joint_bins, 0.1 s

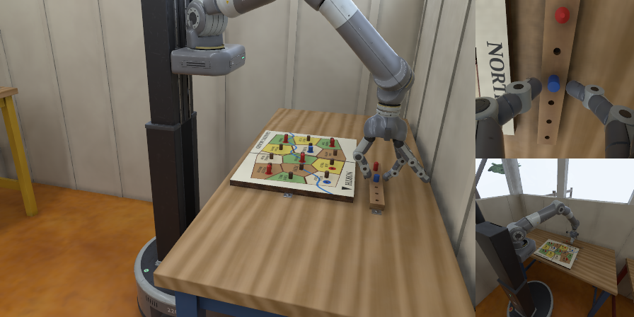R joints 29 65 9 69 -26 54 -34, 683 -269 47, 0 0 -100, 100 5 0, 30, tips 0 -28 176, 30 120 161, 0 25 178, -30 122 159. Torso joints 916. Base. Camera 586 -1352 517, -27 88 -39, 96 29 1

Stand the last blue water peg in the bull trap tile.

128 128 128 128 128 128 128 39 128 129 128 128 128 128 128 128 128 128 128 127 128 128 128 128
